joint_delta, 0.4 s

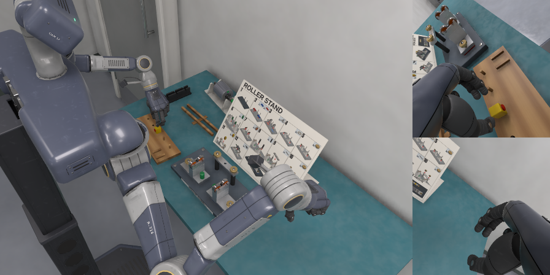R joints 96 70 -49 95 78 -94 -13, 370 -519 369, 0 0 -100, 100 0 0, 37, tips 15 21 124, 24 73 125, 6 73 125, -10 40 66, -22 39 60. L joints 68 62 -100 80 101 -72 -89, 409 248 85, -1 0 -100, 10 100 0, 36, tips 15 -21 124, 24 -72 125, 7 -73 126, -10 -40 66, -21 -39 59. Torso joints 734. Base. Camera -109 -775 1130, 42 56 -71, 79 -61 0

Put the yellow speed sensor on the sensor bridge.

R500500500500500500500501t500500500i500500500m501499500r500500500l500500500 L494469492465485515469501t500500500i500500500m500500500r500500500l500500500 B500500500
